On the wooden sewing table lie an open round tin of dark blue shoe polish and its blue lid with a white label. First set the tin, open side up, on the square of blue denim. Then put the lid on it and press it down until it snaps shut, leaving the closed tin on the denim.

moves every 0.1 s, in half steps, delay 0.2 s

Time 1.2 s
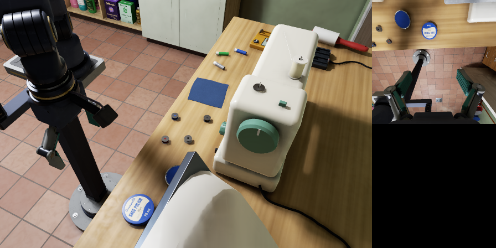C549 R451606331500600500458500409096e425522396

hold
R507506504
R517518507500498500500
R533532512500496500500
R547546518500494500500
R558556524500492500500
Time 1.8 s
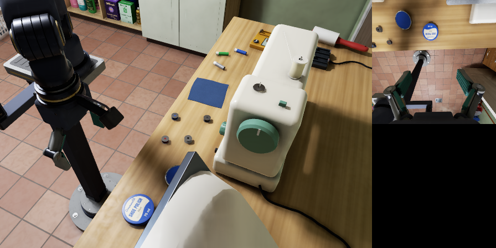C549 R453609332500600500459500409096e426522395

R561560526500492500500
R564562525500492500500
R566564526500492500500
R564564525498492499500
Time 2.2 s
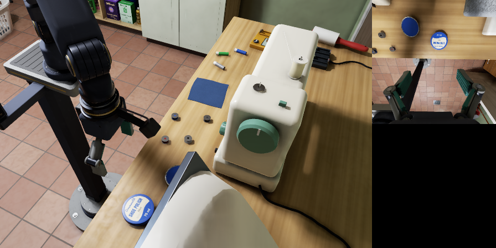C549 R465620336500600500464500407096e432525391

R564562525499492497500
R564562525501492498500
R564564525500492500500
R560564525500492500500
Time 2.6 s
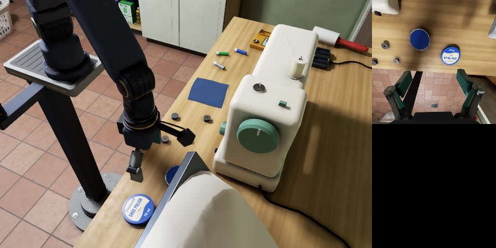C549 R481636342500600500470500405096e441531386

R554558522
R541548516
R525536509
R512520502499500497500
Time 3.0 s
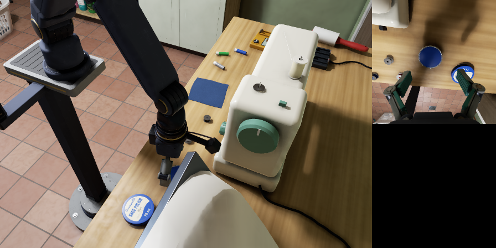C549 R493649347499600500474500403096e453540381

hold
R499502502
hold
R500500500
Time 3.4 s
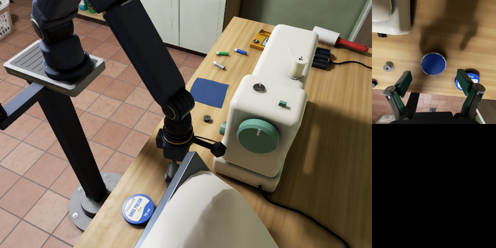C549 R497654348500600500474500403096e457543380

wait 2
R503514499
R503530499
R502540501
R502542501
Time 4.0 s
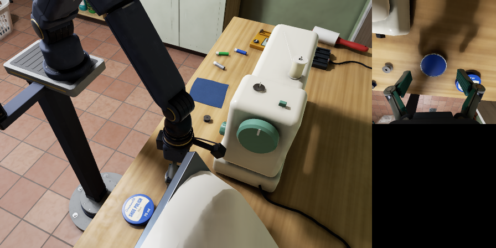C549 R497656348500600500474500403096e457544380

R500534500
R500524500
R500512500
R500504500
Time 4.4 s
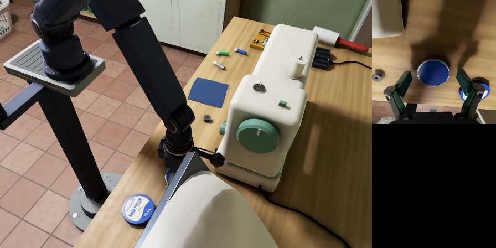C549 R497664348500600500474500403096e460549377

hold
hold
R500500500500500500460
R500500500500500500460
R500500500500500500460
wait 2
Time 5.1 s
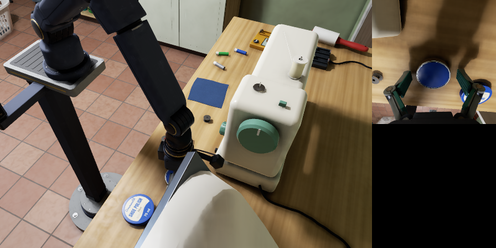C549 R497665348500600500474500403096e461550377

R502500501500500500460
R500500500500500500460
R500500500500500500460
R500500500500500500490
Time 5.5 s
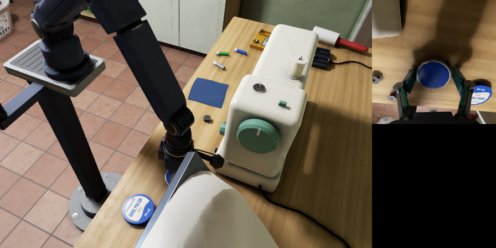C549 R497665348500600500474500403079e461550377

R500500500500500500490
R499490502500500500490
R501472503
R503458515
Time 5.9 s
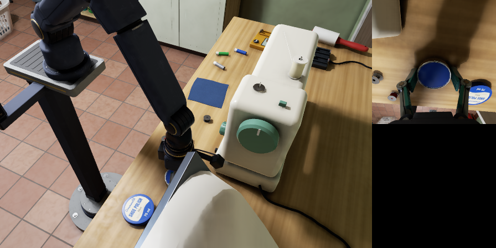C549 R497665348500600500474500403071e461550377

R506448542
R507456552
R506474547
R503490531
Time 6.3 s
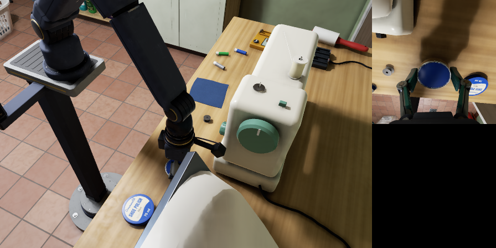C549 R497658351500600500474500403071e459543382

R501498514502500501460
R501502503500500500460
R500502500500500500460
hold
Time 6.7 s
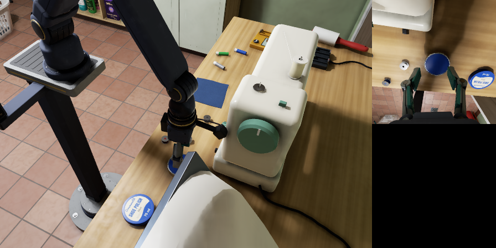C549 R499653360500600500474500403061e458540387

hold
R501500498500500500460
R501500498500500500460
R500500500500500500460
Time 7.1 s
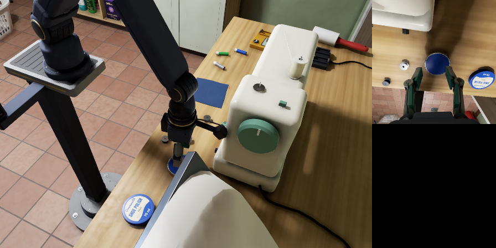C549 R499653360500600500474500403049e458540387

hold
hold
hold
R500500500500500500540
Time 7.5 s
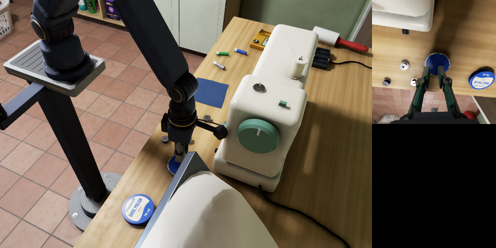C549 R499653360500600500474500403014e458540387

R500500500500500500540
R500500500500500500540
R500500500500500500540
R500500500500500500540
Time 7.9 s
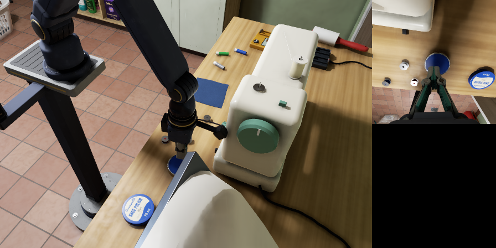C549 R499653360500600500474500403000e458540387

R500500500500500500540
R500500500500500500540
R500500500500500500540
R500500500500500500540
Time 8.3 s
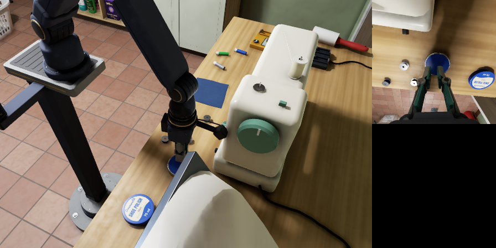C549 R499653360500600500474500403019e458540387

R500500500500500500540
R500500500500500500540
R500500500500500500540
R500500500500500500533
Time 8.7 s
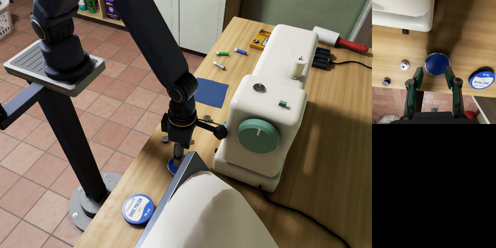C549 R499653360500600500474500403054e458540387

hold
hold
hold
hold
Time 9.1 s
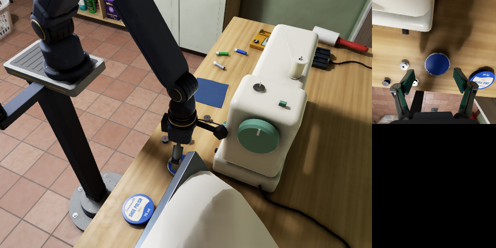C549 R499653360500600500474500403090e458540387

hold
R498514495
R499530490
R497540489
R496546491
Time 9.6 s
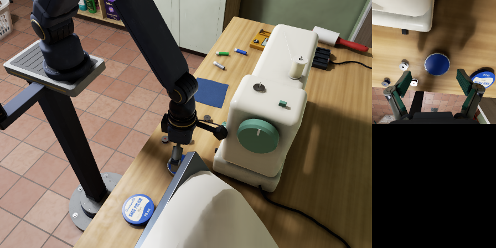C549 R499655359500600500474500403096e459541386

R498538495
R499526497
R500512500
R500504500
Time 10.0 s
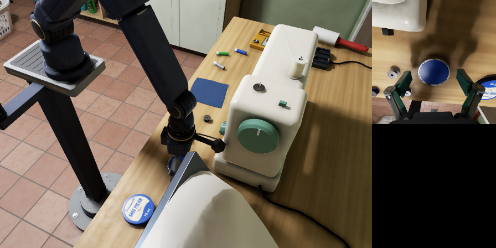C549 R498664357500600500474500403096e462546382

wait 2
R500500500500500500460
R500500500500500500460
R500500500500500500460
hold
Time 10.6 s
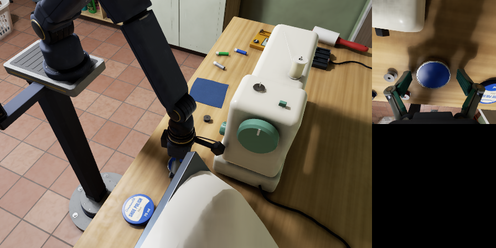C549 R498665357500600500474500403096e463547382

R500500500500500500460
R500500500500500500460
R500500500500500500460
R500500500500500500460
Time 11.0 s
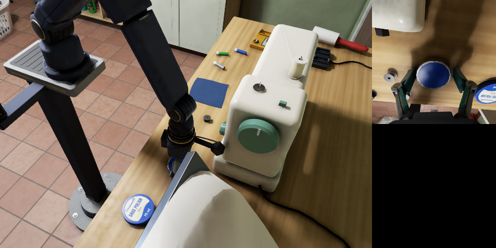C549 R498666357500600500474500403078e463547382

R500500500500500500490
R500500500500500500490
R500496500500500500490
R501480503
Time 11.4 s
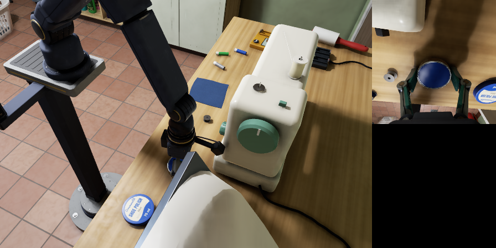C549 R498665357500600500474500403070e463547382

R501464507
R508452527
R513450546
R512466548
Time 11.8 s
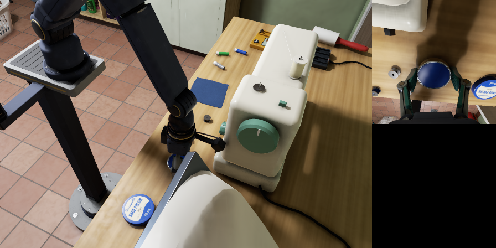C549 R498662358500600500474500403070e461545383

R510484540
R506494522
hold
hold
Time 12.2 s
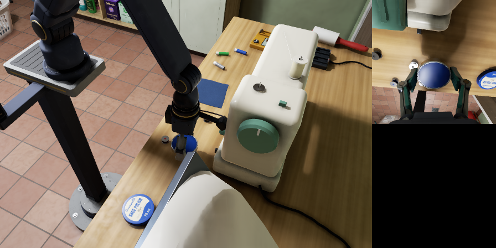C549 R501654367500600500474500403070e460539391

hold
R505500516
R509500537
R515500559
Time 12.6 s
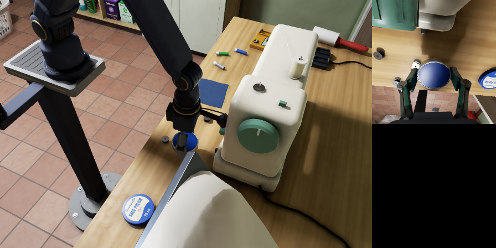C549 R501653369500600500474500403070e460539391

R521498576
R526500588
R528500592
R529500595
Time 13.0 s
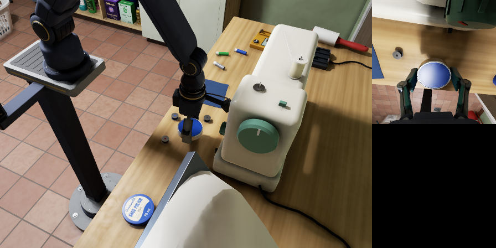C549 R506653383500600500474500403070e463537398

R529500595
R530500593
R530500593
R529502595
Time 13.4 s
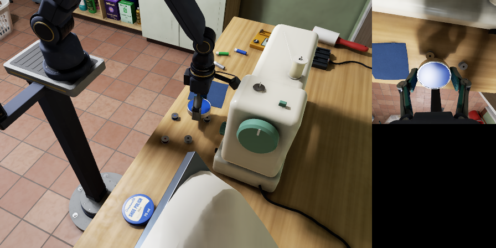C549 R513653404500600500474499403070e467537410

R528504592
R527516586
R525530578
R515538550
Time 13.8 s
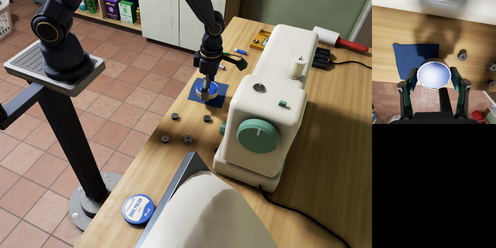C549 R520654424500600500474499403070e471540421

R507540520
R502534504
R500524500
R498512499
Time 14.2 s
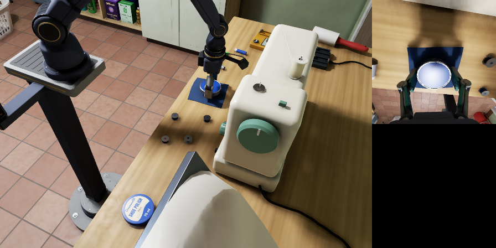C549 R523663434500600500474500403070e477547428

hold
hold
R500502500500500500526
hold
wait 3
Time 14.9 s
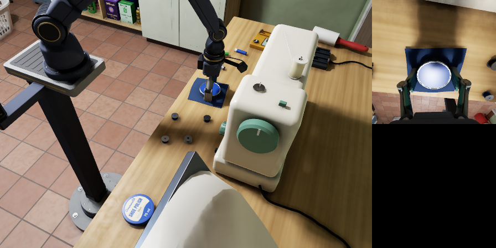C549 R523665434500600500474500403070e478548428

hold
hold
hold
hold
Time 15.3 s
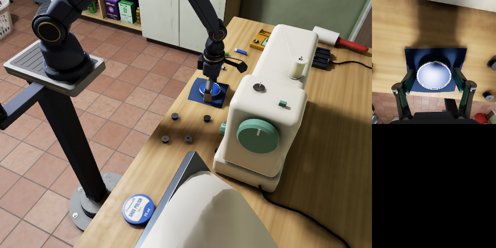C549 R523665434500600500474500403086e479548428

hold
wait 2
R501480498
R497460494
R486446472
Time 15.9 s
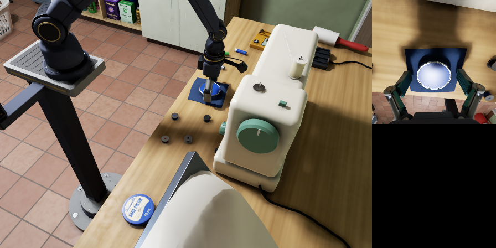C549 R523665434500600500474500403096e479548428

R476446445
R466462421
R460482408499502502500
R457494405
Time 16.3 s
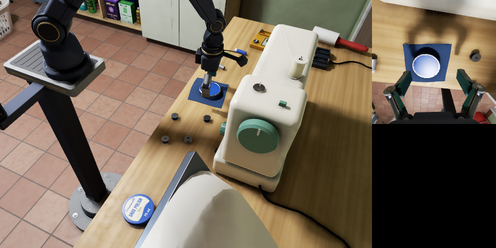C549 R520655427500600500474500403096e472540423

R458500403500502500500
R457500402500504500500
R457500402
R458500403499504502500
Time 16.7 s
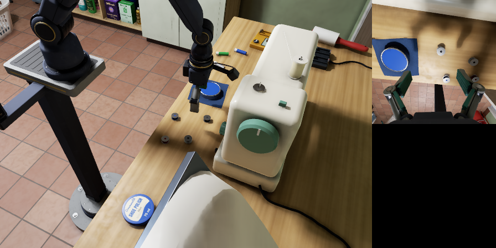C549 R510652406500600500473500404096e465536412

R456500404
R457500402
R458500403498504499500
R457502405
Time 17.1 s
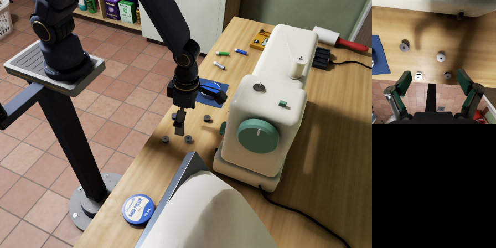C549 R501652387500600501470500404096e460534400

R457500402499502502500
R457500402499504502500
R458500403
R458500403500502500500
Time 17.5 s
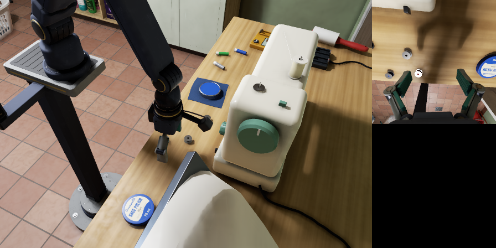C549 R490652363500600500469500405096e454535389

R458502403
R458504407
R461506414497502501500
R473510439
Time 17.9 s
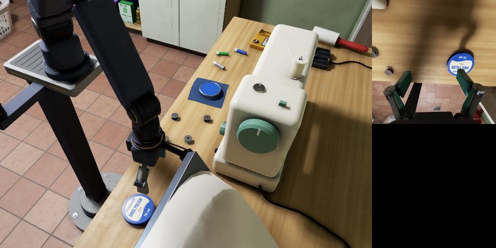C549 R480653341500600501467501406096e448539378

R484514463
R493510480
hold
hold
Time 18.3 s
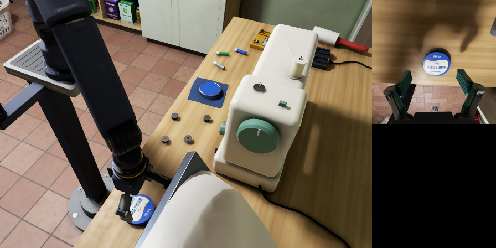C549 R473654328500600500466500406096e444544370

hold
hold
R500512500
R498526499
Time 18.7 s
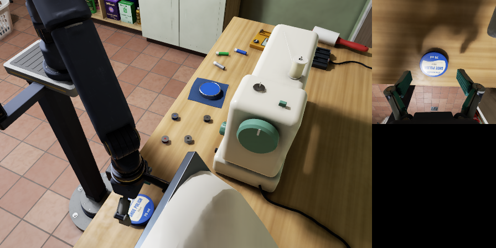C549 R473655326500600500466500406096e445544370

R498536499
R498538499
R500532500
R500522500
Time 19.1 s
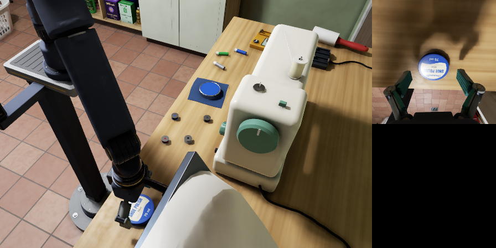C549 R473659326500600500466500406096e446547368

R500512500
hold
hold
R500500500500500500460
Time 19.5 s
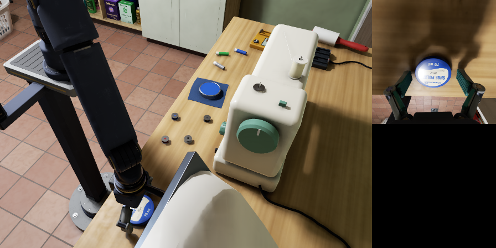C549 R472665326500600500466500406096e447550365

R500500500500500500460
R500500500500500500460
hold
R500500500500500500460
R500500500500500500460
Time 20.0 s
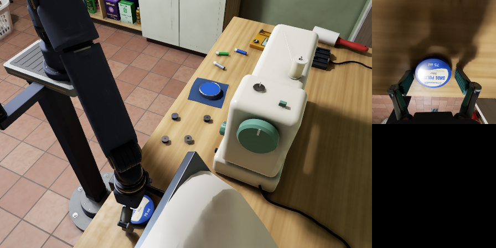C549 R472665326500600500466500406090e447550365

R500500500500500500490
R500500500500500500490
R500496500500500500490
R501480503
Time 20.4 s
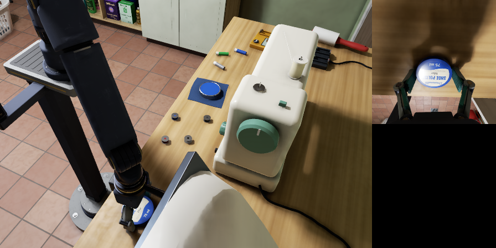C549 R472665326500600500466500406078e447550365

R504460509
R515450531
R525452553
R524468555
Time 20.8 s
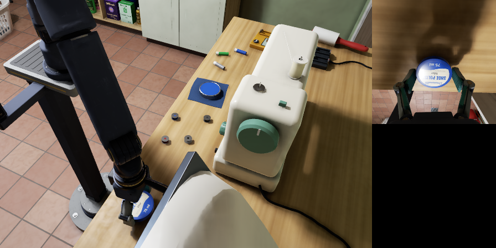C549 R473659328500600499466499406078e446547368

R518486542
R510496524
hold
hold
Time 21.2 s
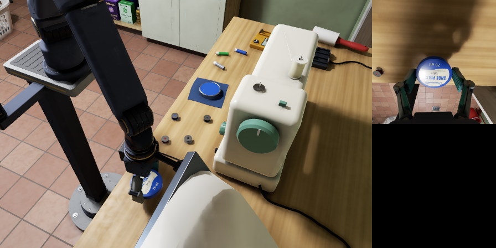C549 R478653338500600499466499406078e447540376

hold
R507500516
R515500534
R524500555
R532498573
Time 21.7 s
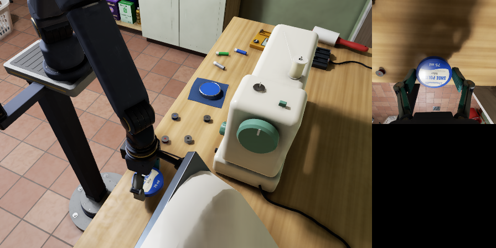C549 R479653340500600500466500406078e448540377

R539498586
R540500592
R538498591
R538498591
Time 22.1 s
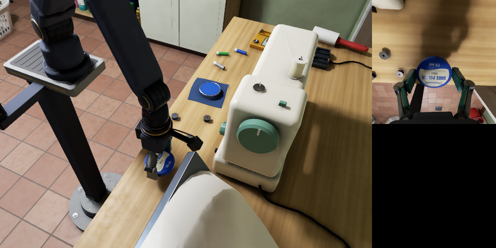C549 R486653355500600499466499406078e452537385

R540498592
R541498590
R539498589
R538500591
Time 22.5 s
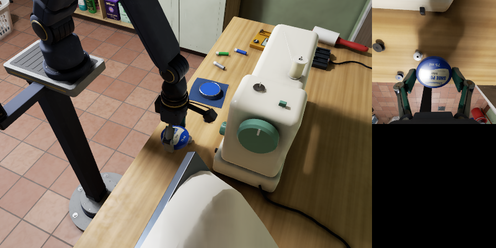C549 R495653376500600499466499406078e458535397

R540500592
R540498592
R540498592
R539498589
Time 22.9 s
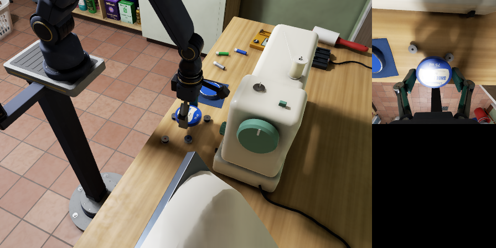C549 R505653396500600499466499406078e463535408

R537498585
R534500579
R525500558
R516500537
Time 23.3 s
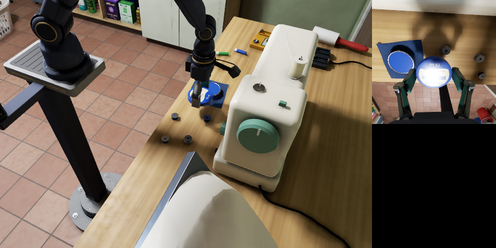C549 R514652416499600499466499406078e468537419

R508500518
R503498506
hold
R501500498
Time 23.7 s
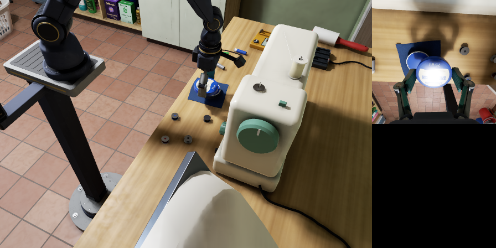C549 R518652425500600500466500406078e470539423

hold
R500500500
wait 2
R506506515
R513514530
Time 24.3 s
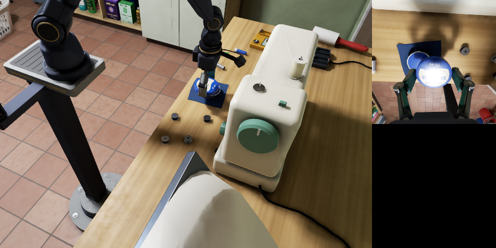C549 R518652425500600500466500406078e470538423

R517526539
R519534540
R513534526
R504528509
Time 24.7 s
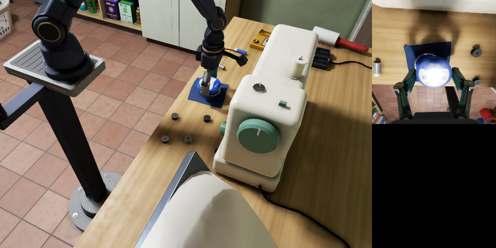C549 R521656432499600500466499406078e473542426

R501522503
R500520500
R500518500
R500516500
